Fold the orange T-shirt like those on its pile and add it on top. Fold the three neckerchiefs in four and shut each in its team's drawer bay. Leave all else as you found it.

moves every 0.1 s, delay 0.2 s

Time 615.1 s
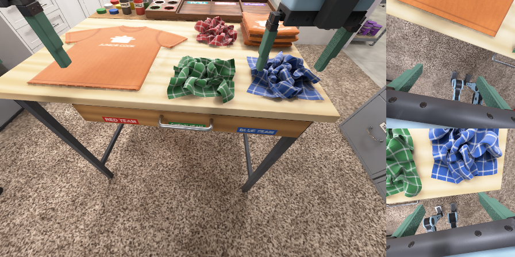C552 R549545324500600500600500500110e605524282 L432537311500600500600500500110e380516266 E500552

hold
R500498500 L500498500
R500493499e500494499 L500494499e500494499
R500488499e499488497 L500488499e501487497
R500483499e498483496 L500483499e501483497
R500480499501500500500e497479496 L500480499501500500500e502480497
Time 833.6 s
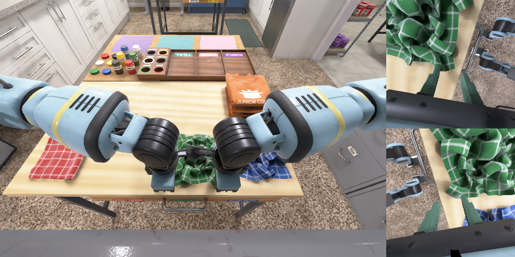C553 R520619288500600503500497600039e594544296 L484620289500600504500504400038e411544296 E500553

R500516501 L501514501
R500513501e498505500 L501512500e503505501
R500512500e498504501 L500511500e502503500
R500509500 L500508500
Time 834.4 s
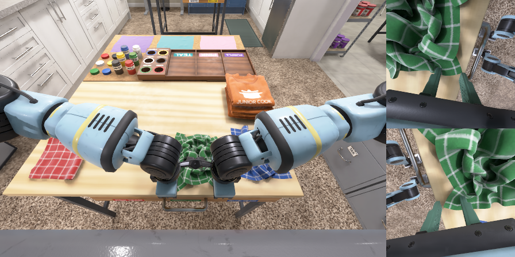C553 R520629289500600504500496600036e592550296 L484629289500600504500504400035e412549296 E500553

R500502501501500500497 L500502501501499500496
R501502501
R501502501500500500495 L500502502501500500496
R501502502
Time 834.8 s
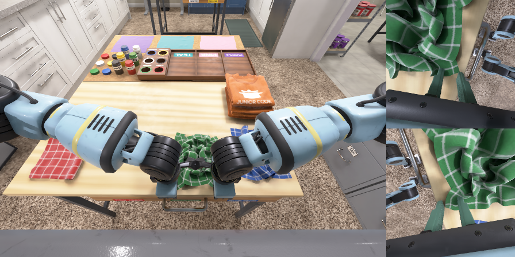C553 R520629289500600505500495600028e592550297 L484629289500600505501505400027e412549296 E500553

R501501502501500500496 L499502502501500500496
R501502503 L499502503
R501502502501500499496 L499502503501500501496
R501503503 L499502503
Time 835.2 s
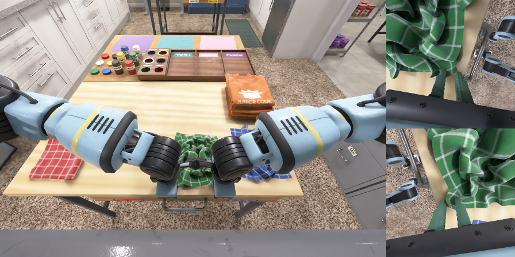C553 R520629289499600506499494600020e593550296 L484629289501600506500506400019e412549296 E500553

R501503503501500500496 L499502503501500500496
R501503504 L499503504
R501503504500500499497 L499503504501500500497
R501503505501500499500 L499503504
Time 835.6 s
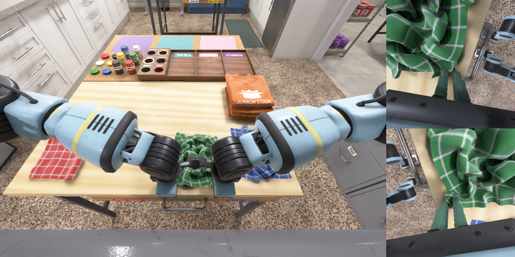C553 R520629290500600507499493600012e593550297 L484629290500600506500506400012e412549296 E500553

R501503503501500500497 L499503504501499501497
R501503503 L500503505
R501502503 L500503504501500500500
R501502504 L500503504501500500500
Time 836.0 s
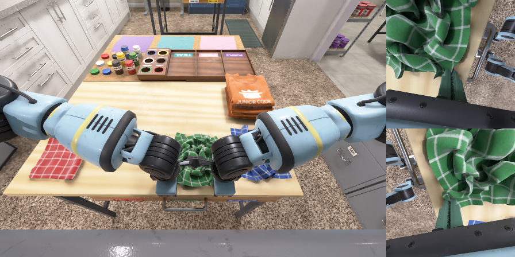C553 R520629292500600508499492600002e593549296 L484629291500600508500508400002e412548296 E500553

R501503504501500499500 L499503504
hold
hold
hold
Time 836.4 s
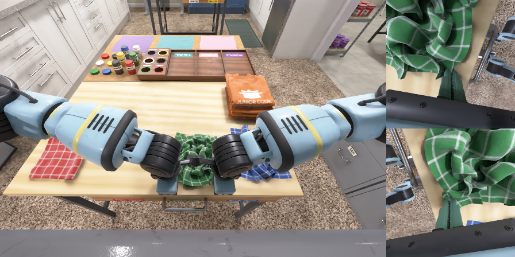C553 R520629293500600509499491600002e593549297 L484629292500600508500508400002e412548296 E500553

R501493504499500500500 L499494504
R501484507 L499485507499500500500
R500478508499500500500 L499479508
R500475507498500500500 L498478507499500501500
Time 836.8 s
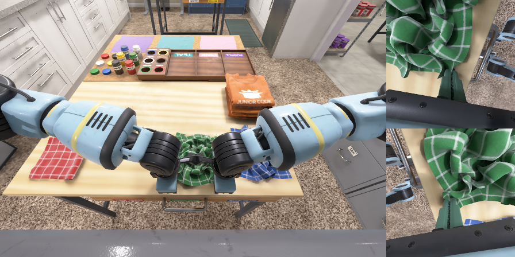C553 R520626294500600508499492600002e594547296 L484626294501600508500508400002e411546296 E500553

R500475508498500500500e502482499 L497476507498500501500
R500475510498500500500 L496474507
R501474511 L495471509499500500500
R502472510499500500500 L495471510498500500500e491481496
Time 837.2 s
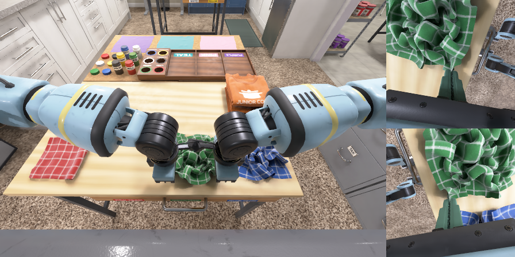C553 R520615298500600506499494600002e595540296 L483616297500600506500506400002e409540295 E500553

R504469511498500500500 L494469511e490480495
R507468512 L492468511499500500500e490482494
R509469510499500499500 L491468511498500500500e490484494
R510471509499500499500e509485494 L491468512e491484493
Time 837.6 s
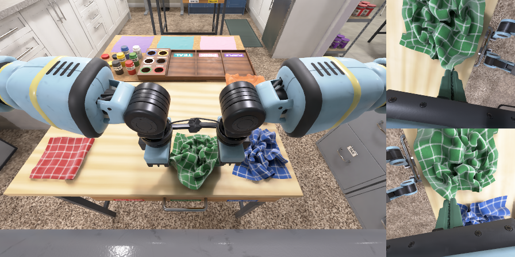C553 R522602303499600503499496600002e598533294 L480602302500600504500504400002e405532293 E500553

R510469510498500500500e508484493 L490467510499500500500e496492496
R507467510e506483494 L488467509499500500500e490484491
R507469506498501500500e505486494 L488470506498500500500
R507466503 L491468505
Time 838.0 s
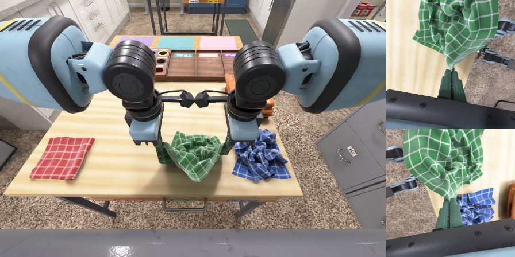C553 R526588307500600501499499600002e602526291 L475587306500600502500502400002e400526289 E500553

R507468501499500500500 L493469502499500500500
R505469500 L494469501
R504470499 L493469501
R504470498 L493470500e497484493
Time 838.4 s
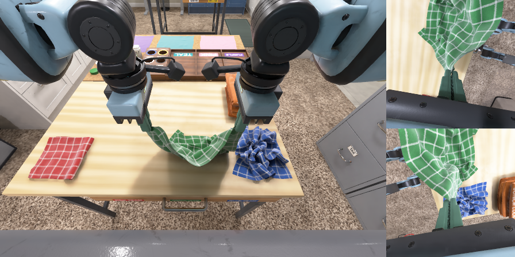C553 R529575307500600500500500600002e604521289 L472574307500600500500500400002e398520287 E500553

R504469499 L494470499
R505468500 L496469499
R506469501 L496469499
R505469502e499485493 L497468499
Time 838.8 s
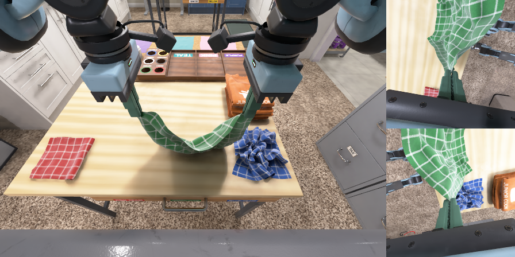C553 R530562307500600500500500600002e605516287 L469562307500600501500501400002e396515284 E500553

R504468502 L497468499e503485494
R504470500 L497469498e503484493
R503481500 L498480499
hold
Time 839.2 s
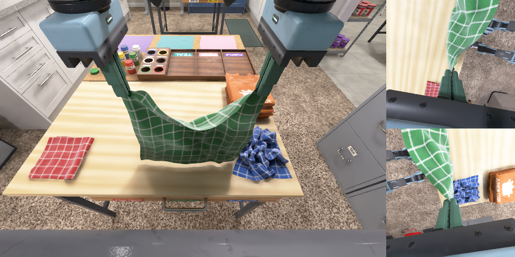C553 R533545308500600500500500600002e604507283 L468545306500600501500501400002e397507280 E500553

hold
hold
hold
B500502500
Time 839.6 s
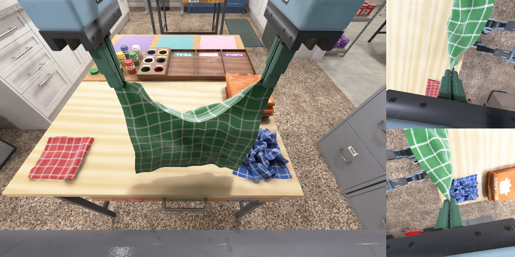C553 R533544307500600500500500600002e604507282 L468543306500600500500500400002e397506280 E500553

B500507500
B500512499
B500518499
B500523499
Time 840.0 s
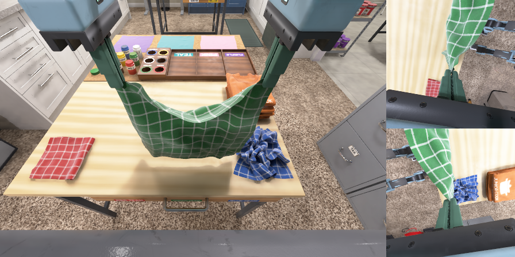C553 R533544308500600500500500600002e604507283 L468543306500600500500500400002e397506280 E500553

B500526499
B499529499
B499532499
B500535499
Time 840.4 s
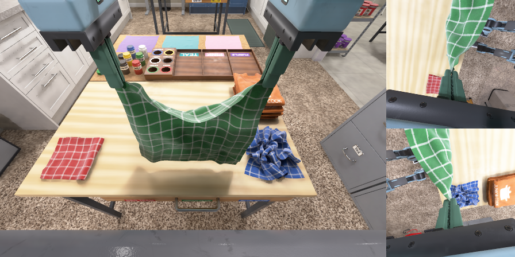C553 R533544308500600500500500600002e604507282 L468544306500600500500500400002e397506280 E500553

B500536499
B500536498
B500535498
B500533499
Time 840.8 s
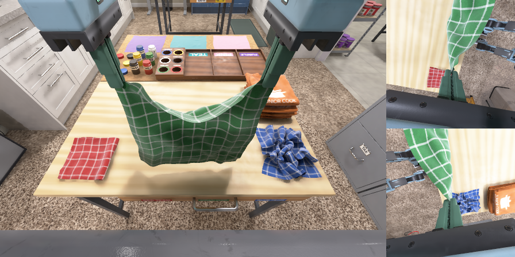C553 R533544307500600500500500600002e604507282 L468544306500600500500500400002e397506280 E500553

B499531499
B499528499
B500524499
B500520499
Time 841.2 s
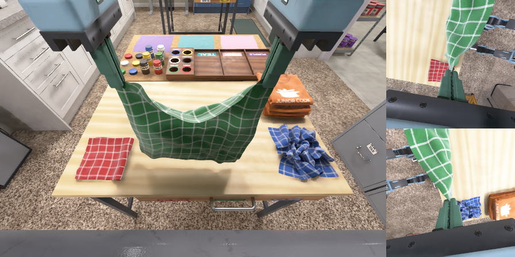C553 R533544308500600500500500600002e604507282 L468544306500600500500500400002e397506280 E500553

B500515499
B500510500
hold
R501500500
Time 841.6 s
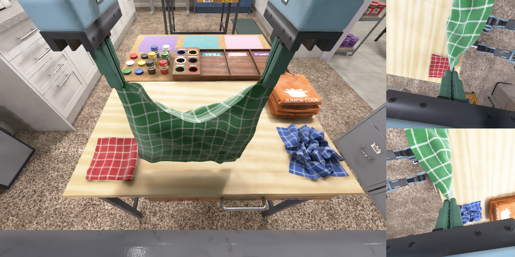C553 R533544308500600500500500600002e605507282 L468544306500600500500500400002e397506280 E500553

hold
hold
hold
hold
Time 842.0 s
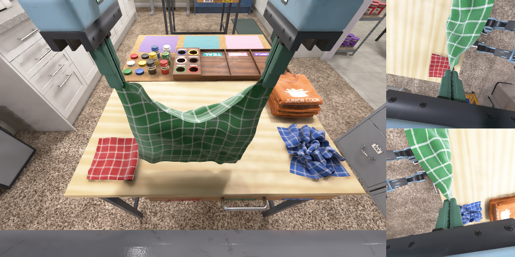C553 R533544308500600500500500600002e604507283 L468544306500600500500500400002e397506280 E500553

hold
hold
hold
hold
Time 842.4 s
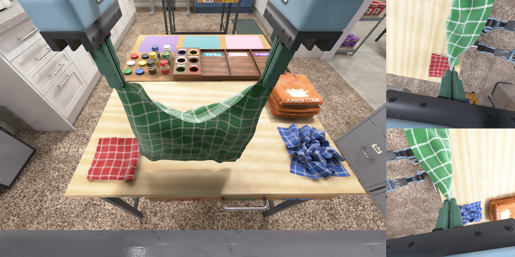C553 R533544308500600500500500600002e604507283 L468544306500600500500500400002e397506280 E500553

hold
hold
hold
hold
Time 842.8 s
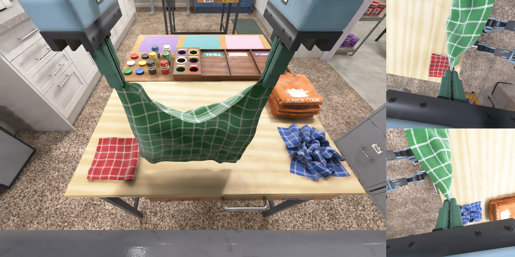C553 R533544308500600500500500600002e604507283 L468544306500600500500500400002e397506280 E500553

hold
hold
R502500487 L498500488
R503501474 L495499475
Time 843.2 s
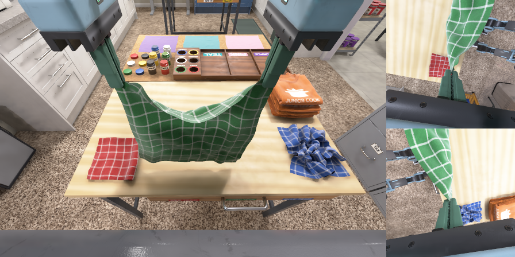C553 R533544308500600500500500600002e604507283 L468544306500600500500500400002e397506280 E500553

R504501469 L495499470
R504501471 L496501471
R504502474e508496492 L497503474e492496492
R503502477e507495492 L497504477499499500500e493496492
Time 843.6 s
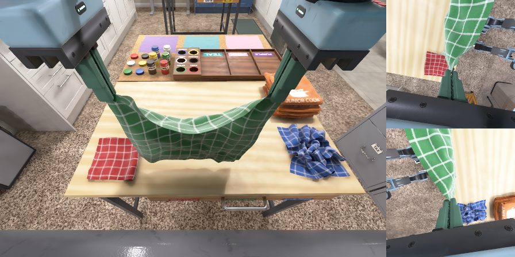C553 R535544297500600501500499600002e607507281 L466544296500600501500501400002e394506278 E500553

R503503478 L497504477
R504504479 L497505479
R503504481500499500500 L498505481500500500500
R501504483 L499505483
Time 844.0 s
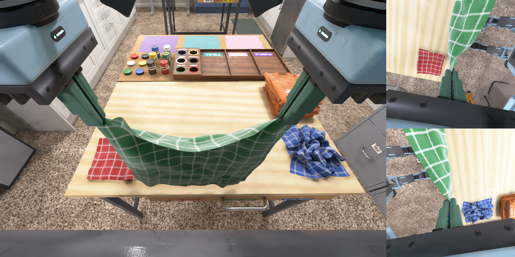C553 R536546286500600500500500600002e612506276 L465546285500600500501500400002e390505274 E500553

R501504485 L499505486
R501504487 L498505488
R501504490 L499505491
R501504492 L500506493
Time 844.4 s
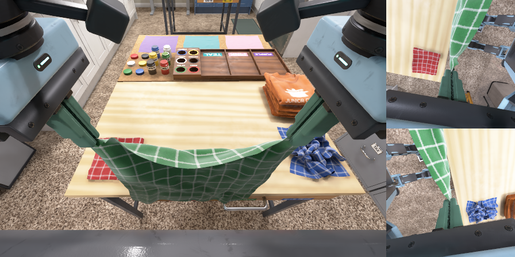C553 R537548279500600501499499600002e613506275 L464548278500600501501501400002e388505272 E500553

R501507495 L501509495
R500511497e501501500 L500511496
R500514497e501502501 L500513497
R500516497e501505502 L500514497500499500500
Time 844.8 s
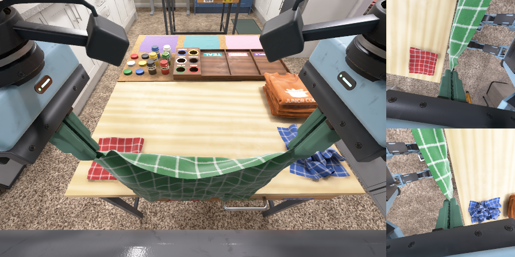C553 R537551277500600501499499600002e614506275 L464552276500600500501500400002e388506273 E500553

R500517498e500507503 L500515497
R500516499e500506503 L500515497
R500513499e500505502 L500512498
R500510499 L500510499e499502500
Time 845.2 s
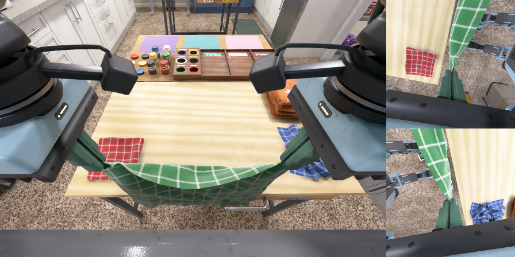C553 R537558276500600500499500600002e614509276 L464559274500600500502500400002e387508274 E500553

R500506502 L500507502
R501503506 L500503506
R501502512 L500502511
R500501518 L500501516
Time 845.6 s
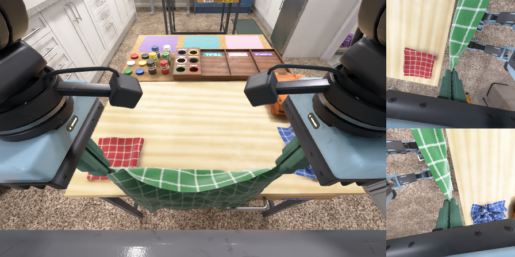C553 R537561277500600500499500600002e615510277 L464561275500600500502500400002e387509274 E500553

R499502523 L500501521
R498502525 L500501524
R500502526500500499500 L500502527
R501502526e497503504 L501503528e504503505
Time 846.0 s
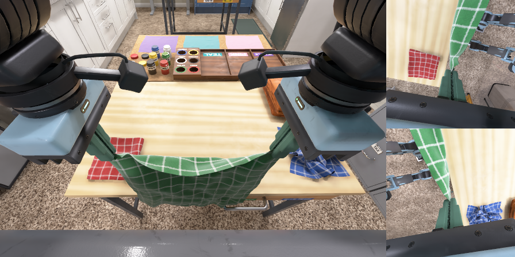C553 R537562286500600500499500600002e614513279 L464562284500600500502500400002e388512276 E500553

R500502527e496502504 L501502528
R499502526e495503505 L501502527
R500505526e496506506 L500506526
R500508526e496507506 L498509526
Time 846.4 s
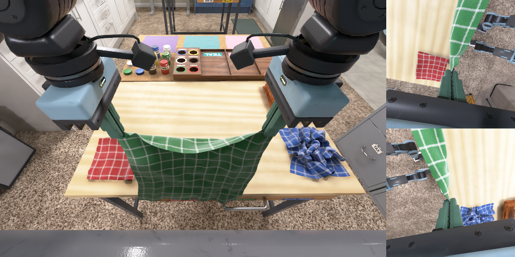C553 R537563297500600500499500600002e612514281 L464562296500600500502500400002e390513278 E500553

R499512527e494508508 L498513528
R498514527e492508509 L499516528
R498516529e492509509 L499518529
R499519530e492511509 L498520529
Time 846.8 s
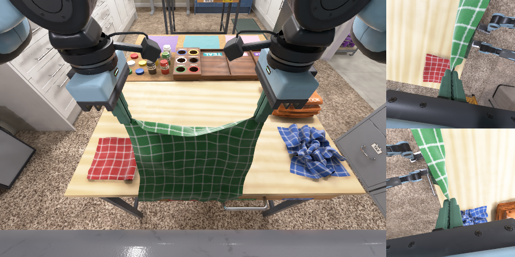C553 R537567308501600500499500600002e610517284 L464567306500600500502500400002e391517281 E500553

R500518529e493511508 L499519530
R500518528e493510507 L501518530
R500518528 L502518528
R500517528 L501517526
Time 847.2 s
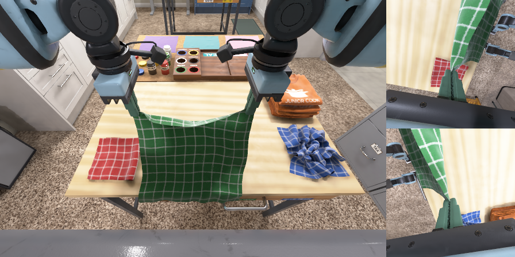C553 R536576322500600500499500600002e605522288 L463577321500600500502500400002e395522285 E500553

R500516527 L501516526
R501517526 L500517526
R501517526 L500517527e512507508
R501516526 L500516527
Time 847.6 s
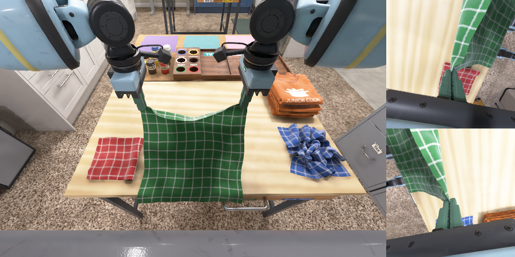C553 R536583334501600500499500600002e600527292 L463584333500600500502500400002e400527289 E500553

R501516528 L499515528
R502519528 L498517528
R501518528 L499516528
R499517525 L500516525
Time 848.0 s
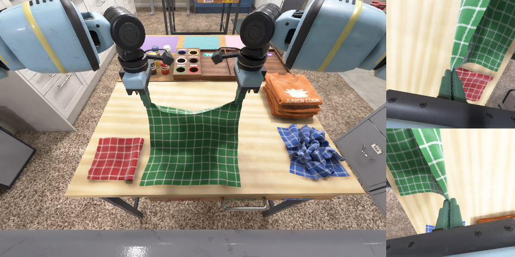C553 R537591346501600500499500600002e594533296 L463592345500600500502500400002e406532293 E500553

R499510515 L501510515
R500503505 L501503505
L500499500
hold
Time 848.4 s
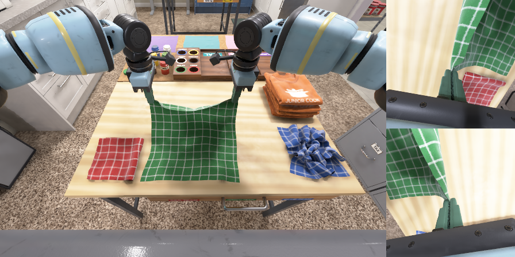C553 R536596353500600500499500600002e589536297 L463596352500600500502500400002e411535295 E500553

hold
hold
hold
R500501488501500500500e510495496 L499501490501500500500
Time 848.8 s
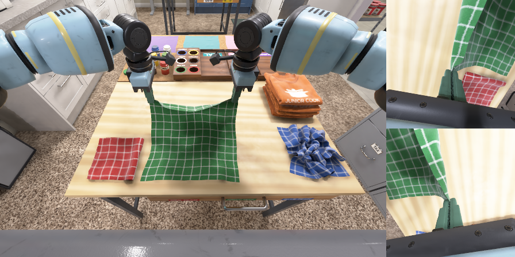C553 R536596353501600500499500600002e589536297 L463596352500600500502500400002e411535295 E500553

R499502477502500500500e518494493 L499502479502500500500e483495493
R498503473502500500500e519497492 L498504474502500500500e481495492
R498504473502500501500e517498493 L499505474502500500500
R498506475502500501500 L498507474502500500500
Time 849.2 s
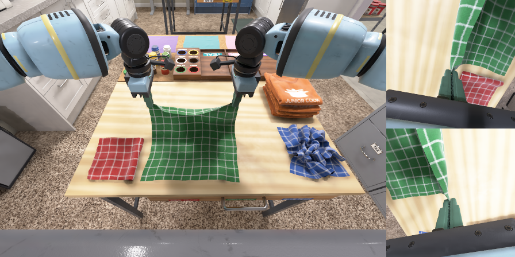C553 R536597346501600503499497600002e595535295 L463597345500600503502503400002e405534293 E500553

R498506475502500500500 L498506475502500500500
R498507473502500500500 L498506474502500500500
R499509471502500500500 L498508473502500500500
R499510468502500500500 L497509472502500500500e486500492
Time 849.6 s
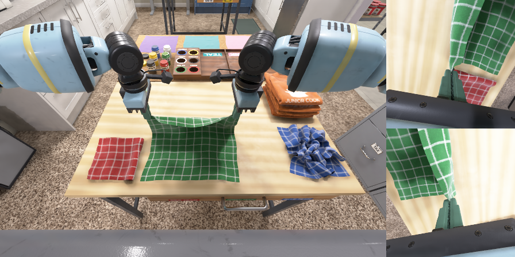C553 R535599334500600507499493600002e602534292 L462600333500600507502507400002e398534289 E500553

R498511467502500500500e511500494 L497511472503500500500e487500492
R498512469503499500500 L497513472503500500500e487503492
R498512472503500500500 L498513473502500500500e490504494
R498515474502500500500 L499515474502500500500e492506495
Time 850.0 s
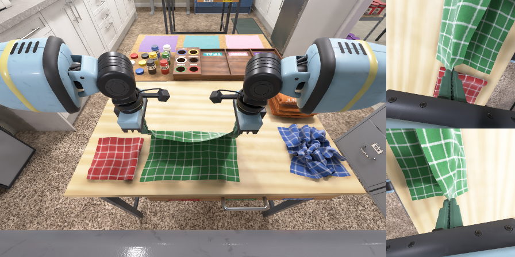C553 R535604320500599511498489599002e607535290 L461604321500599511502511401002e391534286 E500553

R499514478502500500500 L499513477502500500500e492506495
R499514480 L499514479e495506497
R499516480 L499516481
R499516481 L498515483
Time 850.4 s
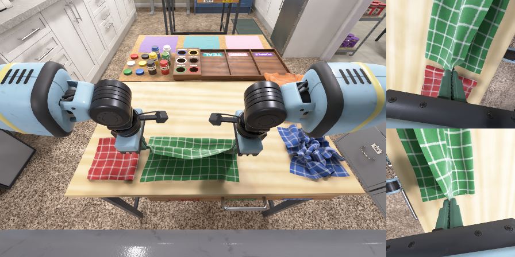C553 R534609311500599514499486599002e608537289 L461610312500599514502514401002e389537284 E500553

R500515484 L498515484
R500517485 L498517485
R500517486 L499517488
R500516490 L500516490
